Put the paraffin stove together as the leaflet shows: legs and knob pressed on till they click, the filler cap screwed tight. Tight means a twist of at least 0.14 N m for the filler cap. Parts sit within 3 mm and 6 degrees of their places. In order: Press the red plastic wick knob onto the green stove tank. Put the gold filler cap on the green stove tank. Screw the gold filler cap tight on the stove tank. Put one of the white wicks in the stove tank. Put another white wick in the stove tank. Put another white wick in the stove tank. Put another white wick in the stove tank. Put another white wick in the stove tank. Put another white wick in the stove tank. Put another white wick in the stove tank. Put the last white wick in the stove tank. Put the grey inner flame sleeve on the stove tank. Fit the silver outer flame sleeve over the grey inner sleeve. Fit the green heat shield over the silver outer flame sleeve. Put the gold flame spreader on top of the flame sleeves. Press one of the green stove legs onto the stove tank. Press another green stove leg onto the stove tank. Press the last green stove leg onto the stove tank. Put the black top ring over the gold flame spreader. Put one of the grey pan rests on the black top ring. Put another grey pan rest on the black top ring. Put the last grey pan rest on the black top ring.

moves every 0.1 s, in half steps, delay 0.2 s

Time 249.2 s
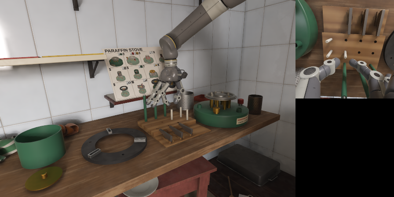C516 R531563445500600501412500453023t500475676i530624657m500522678r470621660e590456376

hold
hold
hold
hold
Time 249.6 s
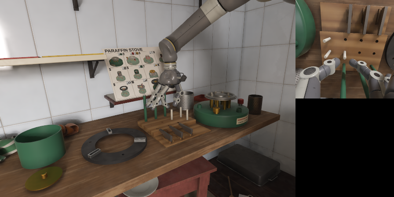C516 R531565445499600501412500453023t500475676i530624657m500522678r470621660e590456376

R502502499
R502506499
R502508499
R500510500
R500512500
R500512500
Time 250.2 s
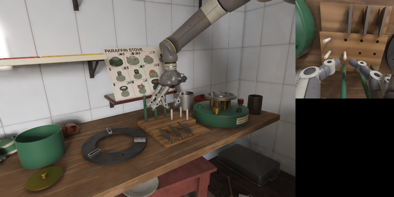C516 R531566445499600501412500453023t500475676i530624657m500522678r470621660e590457376

R502510499497500499500
R501510497
R500512500500500500500
R500510500
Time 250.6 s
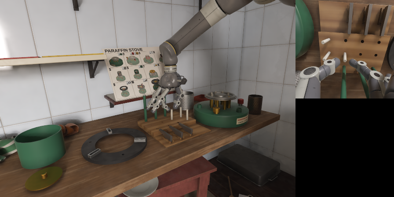C516 R531569445500600500412500453023t500475676i530624657m500522678r470621660e590459377

R499510498
R499512498
R499510498
R500506500
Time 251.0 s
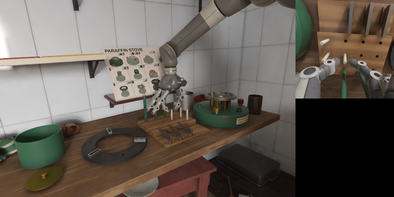C516 R531571445500600500412500453023t500475676i530624657m500522678r470621660e590459378

hold
hold
Rr500503497
Rt500504500m500495500
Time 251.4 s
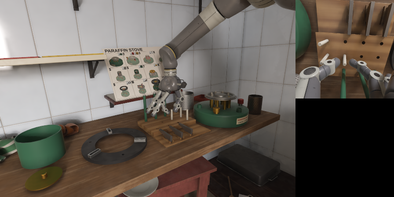C516 R531573445500600500412500453023t500475676i530624657m500522678r470621660e589460378

hold
Rt500504500
Rt500504500m500495500
Rt500504500m500495500
Rt500504500m500495500
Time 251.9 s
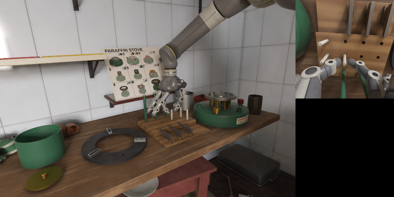C516 R531573445500600500412500453014t500479676i530624657m500517678r470620661e589460378

Rt500504500m500495500
Rt500504500m500495500
Rt500502499i500499501m500496498
Rt500505497i500496504m500490495r500501499
Rt500508496i500493506m500485493r500496503
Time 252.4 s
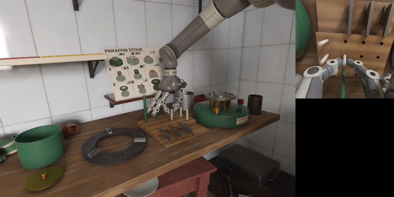C516 R531572445500600500412500453007t500483676i530624657m500513679r470620661e589460378

Ri500492506m500486494r500493505
Rt500509497i500492506r500493505
Ri500492506r500496503
Ri500492505
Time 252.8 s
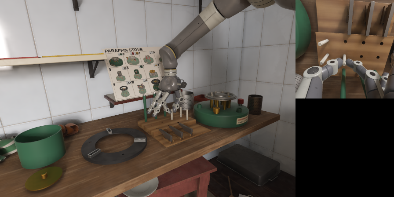C516 R531573445500600500412500453005t500483675i530617663m500511678r470611668e589460378

R502498499i500492505r500501499
R502494499i500492505
R501488502i500492505
R500482500i500492505
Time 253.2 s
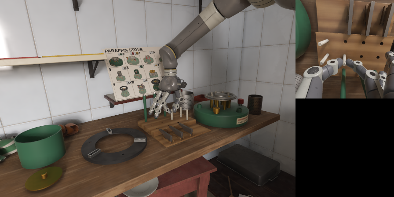C516 R531572444500600500412500453005t500483675i530608669m500512678r470607671e590460378

R500474500i500491504
R500464500
R500454500i500495502
R502448499
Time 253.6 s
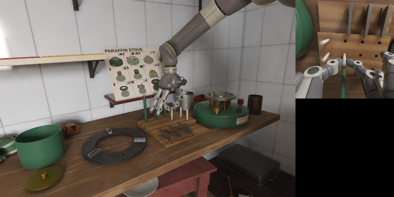C516 R531569445500600500412500453005t500483675i530600674m500512678r470603673e590458377

R506440500
R512432498
R523434494
R535440491
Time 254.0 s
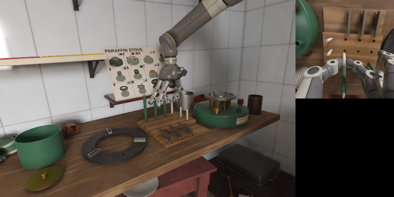C516 R531557445499600500412500453005t500484675i530595676m500512678r470603673e591453374

R552446491
R567448492
R579454494
R585466498
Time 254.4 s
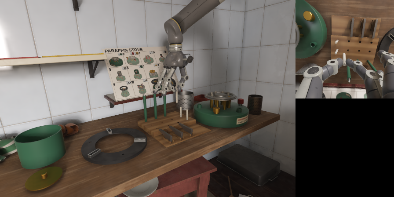C516 R541542443499600501412500453005t500484675i530595676m500512678r470603673e600441367

R587480504
R587490510
R588496514e547492495
R591498515
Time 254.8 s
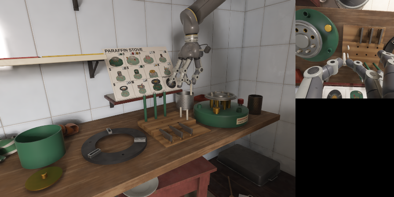C516 R560536443499600501412500453005t500484675i530595676m500512678r470603673e610434363

R584500514
R568502511
R552508508
R544512505
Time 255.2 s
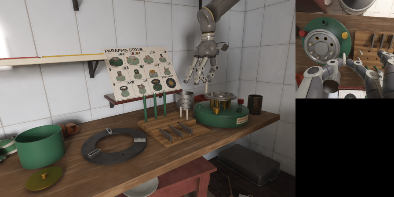C516 R578535446499600500412499453005t500484675i530595676m500512678r470603673e619433362

R537512503
R528510500
R522508501
R515504499
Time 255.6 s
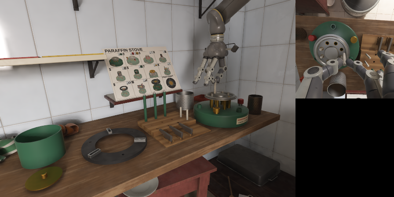C516 R588538447499600500412500453005t500484675i530595676m500512678r470603673e622433362

R506502500
hold
R500500500
hold
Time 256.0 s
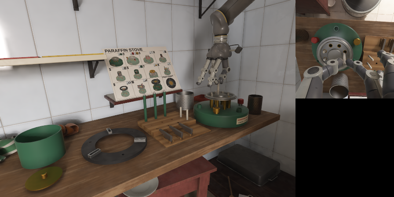C516 R590539447499600500412500453005t500484675i530595676m500512678r470603673e623433362

hold
R500502500
R499504498499500503500
R499508498
R501508497499500503500
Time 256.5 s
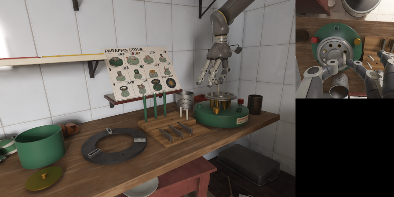C516 R590539447499600500412499453005t500484675i530595676m500512678r470603673e623433362

R501510497499500503500
R499510498
R499512498
R499512498
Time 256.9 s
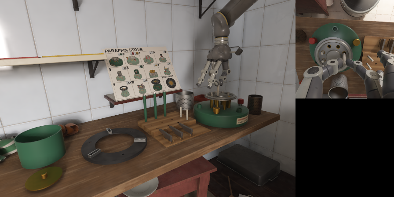C516 R590541447497600499412497453005t500484675i530595676m500512678r470603673e624433362

R500512500
R500510500
R500510500
R502510499
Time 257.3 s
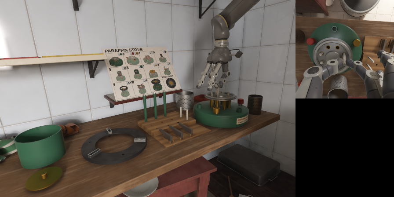C516 R590544446497600499412497453005t500484675i530595676m500512678r470603673e624434363

R502510499
R500512500
R500512500
R500512500
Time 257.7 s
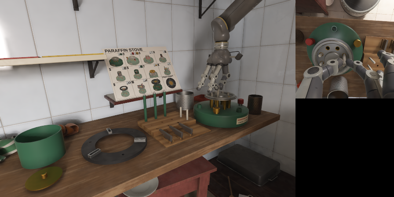C516 R590546446497600499412497453005t500484675i530595676m500512678r470603673e624435364

R500510500
R500512500
R500512500
R500508500
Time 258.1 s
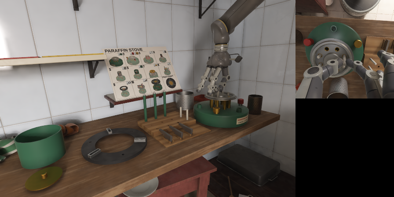C516 R590549446497600499412497453005t500484675i530595676m500512678r470603673e624436365

R500504500
hold
hold
R500500500
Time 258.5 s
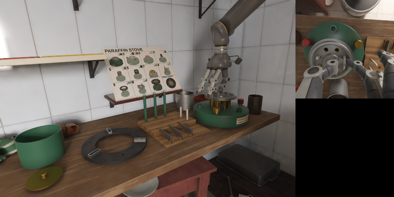C516 R590550446497600499412497453005t500484675i530595676m500512678r470603673e624436365

hold
Rt500505498m500492497r500503498
Rt500501500m500499500r500501500
Rt500499500m500501500
Rt500497500m500502500
Rt500496500m500503500
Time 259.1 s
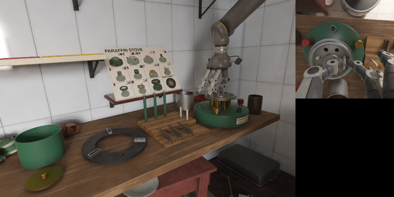C516 R590551446497600499412497453007t500483676i530595676m500513678r470603673e624436366

Rt500493500i500505497m500508500r500503498
Ri500517491m500508500r500512492
Rt500496500i500520489r500516489
Ri500517489r500515488
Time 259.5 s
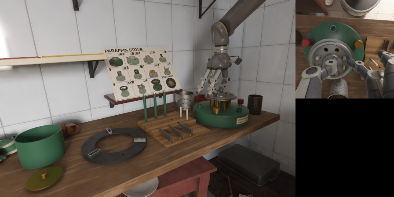C516 R590551446497600499412497453019t500477676i530600673m500519678r470607671e624436366

Ri500514490r500510492
Ri500511492r500508493
Ri500508494r500508493
Rr500505496
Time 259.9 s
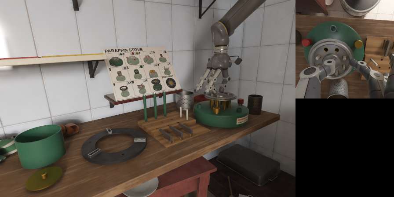C516 R590550446497600499412497453023t500476676i530619662m500522678r470619662e624436365

hold
Ri500501499
hold
hold
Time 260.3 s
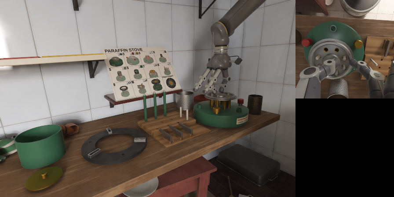C516 R590551446497600499412497453023t500476676i530624658m500522678r470624657e624436366

R500494500
R500488500
R493482494
R484480487
R465482479
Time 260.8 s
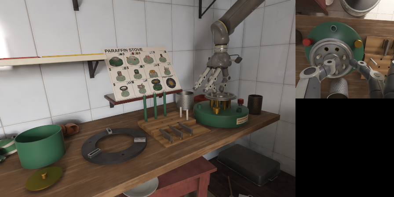C516 R590549446497600499412497453023t500476676i530623658m500522678r470625657e624436365

R445490471501500497500
R428506467
R421522470
R420530480499500498500
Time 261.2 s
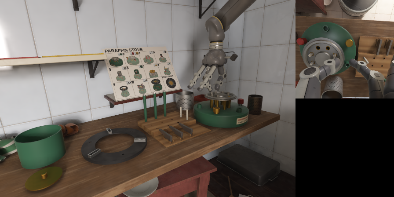C516 R581546441498600500412498453023t500476676i530623658m500522678r470625657e621433362

R424532492
R428534501
R431538509
R440540511
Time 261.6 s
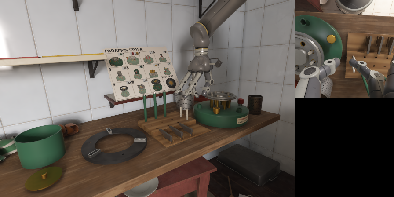C516 R561553438500600499412499453023t500476676i530623658m500522678r470625657e610437366

R451538512
R467530510
R483524506
R494518502
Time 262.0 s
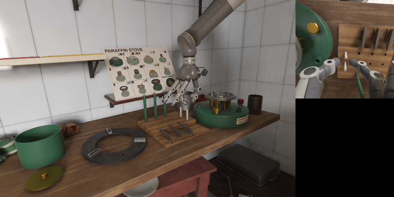C516 R550562440500600499412499453023t500476676i530623658m500522678r470625657e603445372

R498512501
hold
R500502500
hold
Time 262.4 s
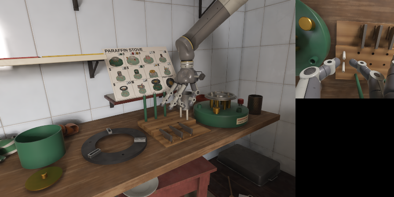C516 R550565441499600499412499453023t500476676i530623658m500522678r470625657e602447373

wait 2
R502504499
R502508499
R501510502
R501510502
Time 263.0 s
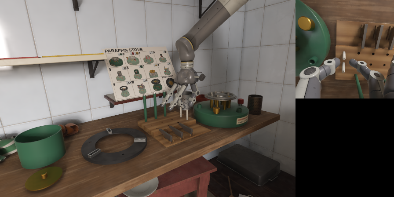C516 R550566441499600500412499453023t500476676i530623658m500522678r470625657e602447373

R503510501
R502510499
R500510500
R500512500
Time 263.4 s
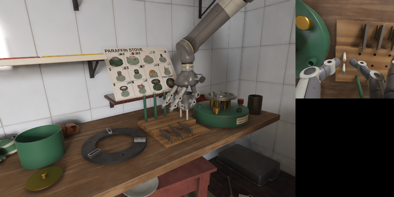C516 R550568441499600500412499453023t500476676i530623658m500522678r470625657e602448374

R503512501
R503510501
R500510500
R498510501502500499500
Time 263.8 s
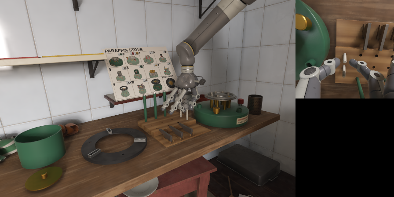C516 R550570441499600500412499453023t500476676i530623658m500522678r470625657e602449375

R500508500
R500506500
R502504499
hold
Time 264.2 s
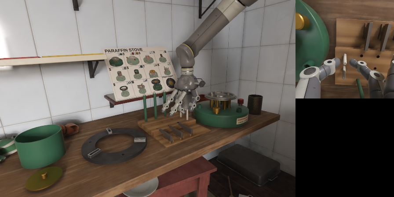C516 R550572441500600500412500453023t500476676i530623658m500522678r470625657e601450375

hold
Rt500502500m500497500
Rt500504500m500495500
Rm500495500
Rt500504500m500494500
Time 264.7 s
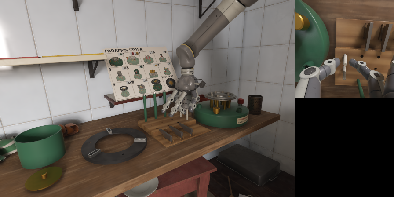C516 R550573441500600500412500453020t500477676i530623658m500520678r470625657e601450375

Rt500504501m500494500
Rt500504501m500494500
Rt500505500m500494500
Rt500506500m500494500
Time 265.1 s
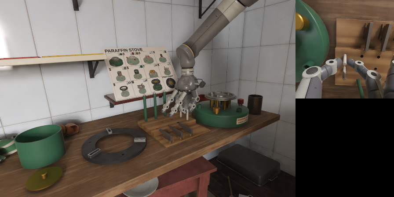C516 R550573441500600500412500453010t500481676i530623658m500514678r470625657e601450375

Rt500503499i500501499m500495498r500499501
Rt500506497i500498502m500489495r500495504
Rt500509495i500494505m500484491r500493506
Ri500491507m500485492r500493506
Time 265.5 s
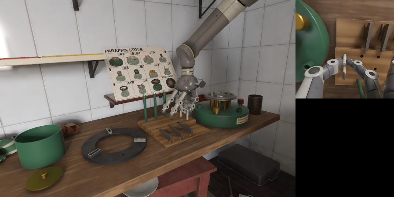C516 R550572441500600500412500453006t500483677i530623659m500512679r470623658e601450375

Rt500511496i500490507m500484493r500492506
Ri500493505r500492506
Rr500492506
Ri500501499r500492505
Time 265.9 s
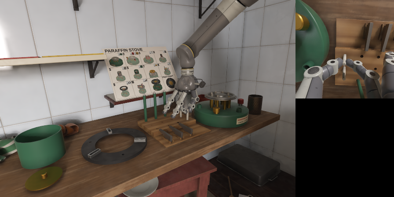C516 R550573441499600500412500453005t500484676i530607671m500512678r470614666e601450375

R500500500r500492505
hold
R500498500r500494503
R500494500
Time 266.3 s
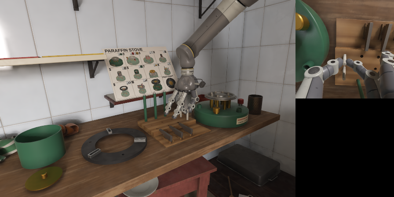C516 R550573441499600500412500453005t500484676i530604673m500512678r470606671e601450375

R500486500i500505497r500495502
R500480500r500495502
R500472500r500495502
R502466499
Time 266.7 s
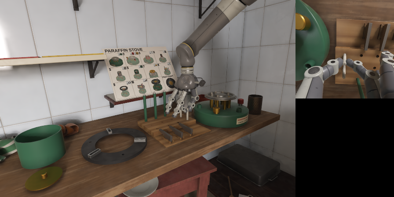C516 R550570441499600500412500453005t500484676i530604673m500512678r470600674e602449375

R502456499
R502450499
R504442500
R508434499
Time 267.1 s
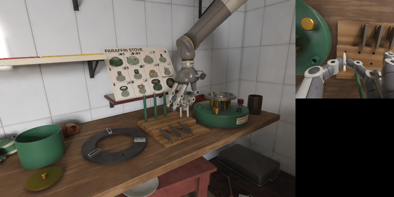C516 R550562441499600501412500453005t500484676i530608670m500512678r470596676e603446372

R520432497
R534438494
R553442493
R570446493498500501500
